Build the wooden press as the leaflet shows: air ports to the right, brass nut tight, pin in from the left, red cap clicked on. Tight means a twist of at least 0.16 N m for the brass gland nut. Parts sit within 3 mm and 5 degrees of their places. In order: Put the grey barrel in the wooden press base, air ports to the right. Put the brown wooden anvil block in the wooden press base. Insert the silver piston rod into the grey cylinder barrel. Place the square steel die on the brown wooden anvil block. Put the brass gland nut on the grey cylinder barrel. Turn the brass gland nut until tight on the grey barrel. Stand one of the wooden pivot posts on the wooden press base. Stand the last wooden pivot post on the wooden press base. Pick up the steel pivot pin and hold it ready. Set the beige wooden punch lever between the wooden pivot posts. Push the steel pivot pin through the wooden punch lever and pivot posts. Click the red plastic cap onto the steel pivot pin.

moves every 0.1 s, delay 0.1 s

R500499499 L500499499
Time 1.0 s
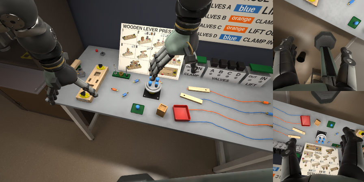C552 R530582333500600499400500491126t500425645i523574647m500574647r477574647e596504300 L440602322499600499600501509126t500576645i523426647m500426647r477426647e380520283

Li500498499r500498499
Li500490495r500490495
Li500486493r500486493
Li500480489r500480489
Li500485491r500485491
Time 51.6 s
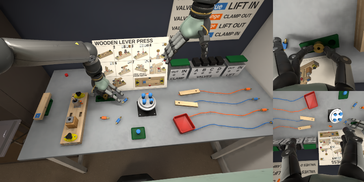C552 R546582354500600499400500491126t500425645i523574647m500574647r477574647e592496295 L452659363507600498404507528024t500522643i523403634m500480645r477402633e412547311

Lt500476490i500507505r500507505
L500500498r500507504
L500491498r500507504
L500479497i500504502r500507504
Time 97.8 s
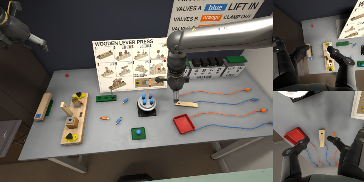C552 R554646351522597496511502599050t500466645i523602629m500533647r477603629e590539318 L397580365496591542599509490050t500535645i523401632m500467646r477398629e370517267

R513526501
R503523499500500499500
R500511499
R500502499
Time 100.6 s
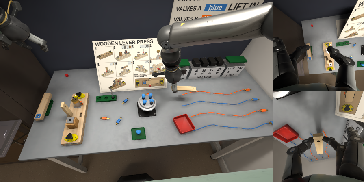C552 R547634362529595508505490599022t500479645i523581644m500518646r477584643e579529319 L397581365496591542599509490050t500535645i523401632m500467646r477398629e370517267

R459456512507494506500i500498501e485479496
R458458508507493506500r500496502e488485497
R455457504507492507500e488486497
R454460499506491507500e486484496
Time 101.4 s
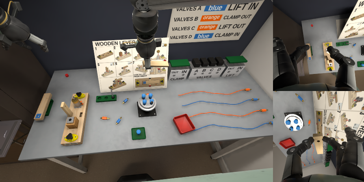C552 R507599366506595530485472595022t500479645i523578645m500518646r477579645e568512315 L397581365496591542599509490050t500535645i523401632m500467646r477398629e370517267

R451507472495488508500e483508506
R456521470492489508500t500513495m500481492r500499500
R459531469490490509500t500512496m500483493
R457532472490491513500t500514494m500479491
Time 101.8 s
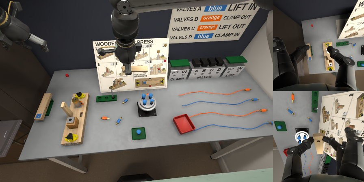C552 R485601355491597523472475593022t500479645i523578645m500518646r477578645e560515317 L398581365496591542599509490050t500535645i523401632m500467646r477398629e370517268

R453527476491493517500t500513495m500481492e497534512
R450523477491495520500t500516494m500477490e499536511
R448520478492496522500t500518493m500473487e500539510
R448517479491498524500t500520492m500469485
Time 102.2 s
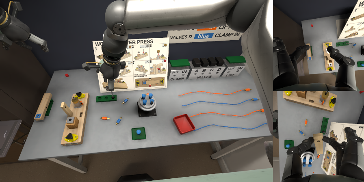C552 R463614343467594507467481592021t500479644i523578645m500518646r477578645e558529322 L398581365496591542599509490050t500535645i523401632m500467646r477398629e370517267

R447516479490500526500t500523490m500466482
R447515482490503528500t500525488m500463479
R448513484489506530500e502565500
R454510488489509530500e504564495
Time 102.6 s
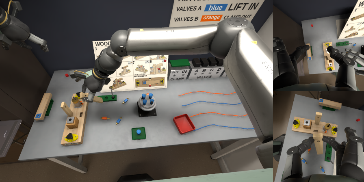C552 R438620334435576495473483595021t500479644i523578645m500517646r477578645e559551325 L398581365496591542599509490050t500535645i523401632m500467646r477398629e370517267

R464509492490510526500e502560491
R482514497494507516500e500544491
R496518499e499524494
R501512500t500522490m500466482
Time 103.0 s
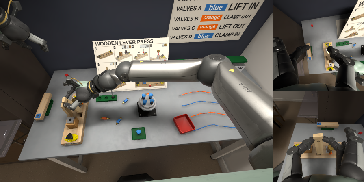C552 R422625331413549495489490599020t500480644i523578645m500518646r477578645e559574323 L398580365496591542599509490050t500535645i523401632m500467646r477398629e370517267

R502504499t500516494i500498501m500474488r500498501
Rt500510497i500497501m500483494r500497501
Ri500498500r500498501
Ri500500499m500483493r500501500
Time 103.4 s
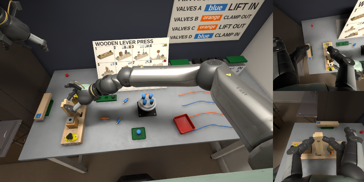C552 R422628331412548496490490599022t500479644i523576646m500518646r477576646e559576322 L398580365496591542599509490050t500535645i523401632m500467646r477398629e370517267

R503502497500501499500i500502499
R504505495500502498500
R503505495
R501503497
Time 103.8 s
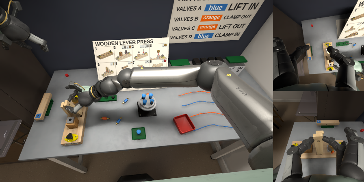C552 R423630330413549497491490599022t500479645i523577645m500518646r477577646e560577322 L398580365496591542599509490050t500535645i523401632m500467646r477398629e371517267

R500502498
R499501497
R499500496
R500500496
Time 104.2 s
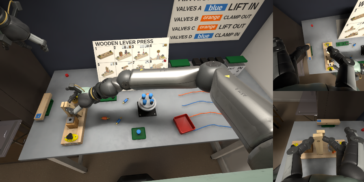C552 R422631329413549497491491599022t500479645i523577645m500518646r477577646e559578321 L398580365496591542599509490050t500535645i523401632m500467646r477398629e371517267

R503501499499501502500
R506502502497500505500
R512504505494500510500
R516505507493500513500t500513495m500481492
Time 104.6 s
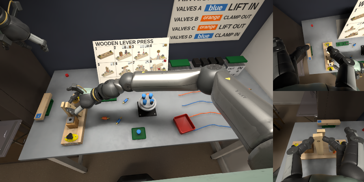C552 R423632329411545496492493599022t500479645i523577645m500518646r477577646e561580321 L398580365496591542599509490050t500535645i523401632m500467646r477398629e371517268

R515508507494500512500t500516494i500501500m500477490 L502499499
R510509504495500509500t500518493m500473487e505515493
R505507501t500517493i500499500m500475488e501507496
Rt500511496i500498501m500483493r500499500
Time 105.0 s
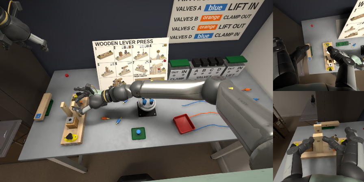C552 R428636332405530493493501600021t500479644i523578645m500518646r477577646e567589317 L397581365496591542599509490050t500535645i523401632m500467646r477398629e370517267

hold
Rt500512496i500501500m500481492
Rt500510497m500483494r500501500
Rt500504499i500500499m500494498
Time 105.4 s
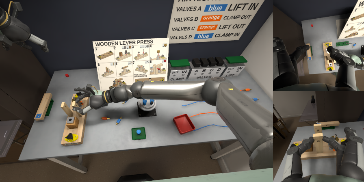C552 R428636332405530493493501600022t500479644i523577645m500518646r477577646e567590316 L398581365496591542599509490050t500535645i523401632m500467646r477398629e370517268

R501499499t500499500i500499500m500501500r500500501
Rr500499500
Rt500499500
Rt500499500m500500499
Rt500497500m500502500
Rt500492500i500509496m500508500r500509496
Rt500490500i500514493m500510500r500517491
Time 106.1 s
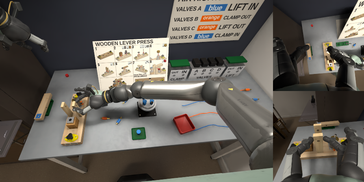C552 R428636332405530493493501600027t500477645i523577645m500521646r477576646e567590316 L398581365496591542599509490050t500535645i523401632m500467646r477398629e370517268

Rt500494500i500514492m500508500r500519489
Rt500497500i500513491m500504500r500515489
R501495499t500501500i500514489m500498500r500512491 L504497496
R502486499t500508498i500509494m500487497r500505496 L510493488
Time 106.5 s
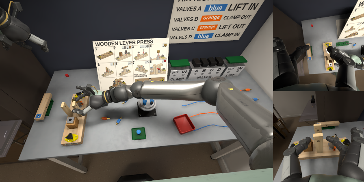C552 R428636332405530493493501600043t500469645i523591637m500530646r477595635e567590316 L398581365496591542599509490050t500535645i523401632m500467646r477398629e370517268

R504477499t500502500i500507495m500498500r500505496 L517488479e500491491
R505472499t500504499m500495499r500501499 L525483469e502483486
R512473499t500499501m500504502r500501499 L532479462e503482484
R527479501 L535478459e505479483
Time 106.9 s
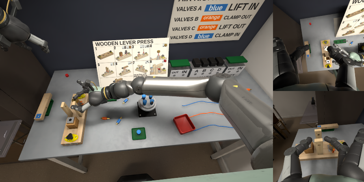C552 R429628332405530493493501600034t500473644i523602629m500524645r477602630e570586317 L404576357496591542599509490050t500535645i523401632m500467646r477398629e370513263

R544485504r500501499 L536477457e506479484
R556484505 L537476456e507481486
R562483504 L537477456e508483489
R562482504 L537477457e512477485
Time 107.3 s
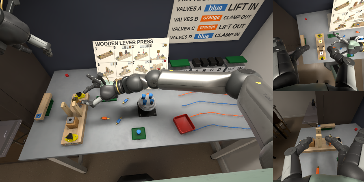C552 R446620334405530493493501600037t500472645i523603629m500526647r477602629e587580316 L419567339496590543599509490050t500535645i523401632m500467646r477398629e372504255

R561482504 L537477456e516473482
R558483504 L536477455e516475483
R551485503 L535477457e516478486
R538489502 L532479461e515481488
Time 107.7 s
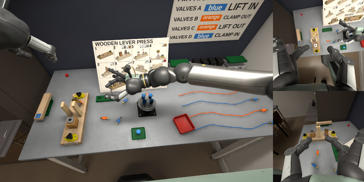C552 R472612336405530494493501600037t500472645i523603629m500526647r477603629e608572306 L434557320496590543599509490050t500535645i523401632m500467646r477398629e377494247

R525493502 L528483466e514485492
R511497501 L521487474e510490497
R502499500 L514491482e507494499
L506495491
